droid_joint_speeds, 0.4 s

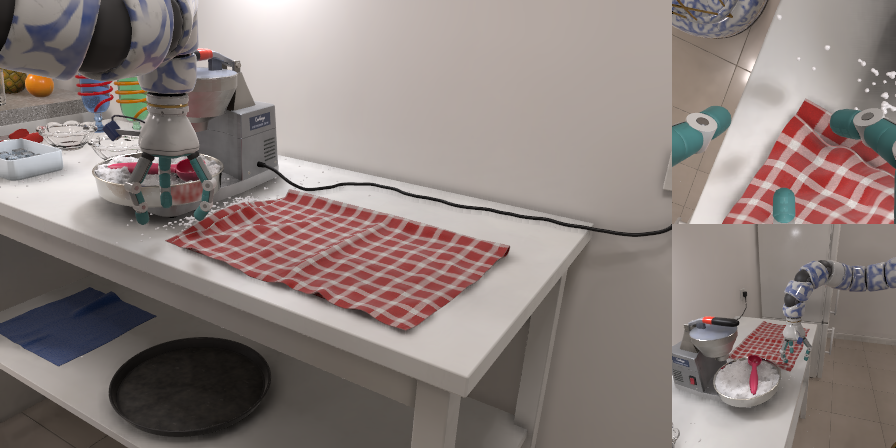R joints -8 -1 30 32 66 -36 47, 490 -174 66, -4 1 -100, 100 -8 -4, 78, tips 0 -50 147, 39 22 147, -40 23 147. Torso joints 824. Camera -137 -893 406, 78 51 -36, 56 -83 3

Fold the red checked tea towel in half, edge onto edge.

[-0.07, 0.00, -0.01, -0.03, 0.03, -0.01, 0.15, 0.67, 0.000, 0.038, 0.000, -0.023, -0.013, 0.000, 0.025, -0.013, 0.000, 0.000]
